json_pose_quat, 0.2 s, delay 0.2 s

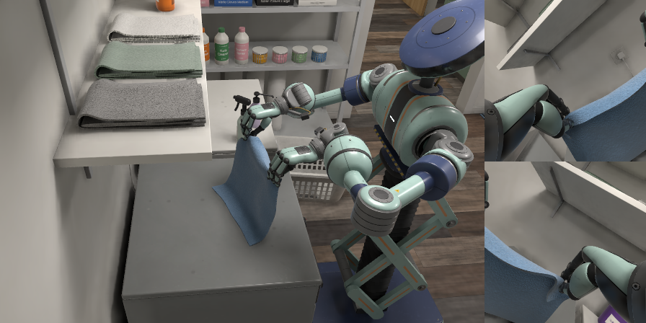R 566 -76 222, 48 12 -87, 84 20 50, 0, tips 15 41 124, 22 54 127, 5 45 122, -13 47 122. L 509 142 224, 48 12 -87, -84 -22 -50, 0, tips 22 -43 122, 24 -58 126, 5 -49 124, -12 -48 122. Camera 721 1072 1036, -9 -78 -62, -99 10 2
{"right": {"position": [0.566, -0.076, 0.222], "rotation": [0.157, 0.599, 0.758, 0.205], "gripper": 0.000, "thumb": [0.015, 0.041, 0.124], "index": [0.022, 0.054, 0.127], "middle": [0.005, 0.045, 0.122], "ring": [-0.013, 0.047, 0.122]}, "left": {"position": [0.509, 0.142, 0.224], "rotation": [0.202, -0.763, 0.593, -0.160], "gripper": 0.000, "thumb": [0.022, -0.043, 0.122], "index": [0.024, -0.058, 0.126], "middle": [0.005, -0.049, 0.124], "ring": [-0.012, -0.048, 0.122]}}

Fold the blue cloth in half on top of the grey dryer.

{"right": {"position": [0.591, -0.093, 0.277], "rotation": [0.205, 0.576, 0.745, 0.267], "thumb": [0.020, 0.073, 0.106], "index": [0.019, 0.029, 0.115], "middle": [0.004, 0.042, 0.120]}, "left": {"position": [0.528, 0.128, 0.278], "rotation": [0.266, -0.747, 0.574, -0.205], "thumb": [0.020, -0.072, 0.107], "index": [0.019, -0.034, 0.115], "middle": [0.005, -0.042, 0.120]}}
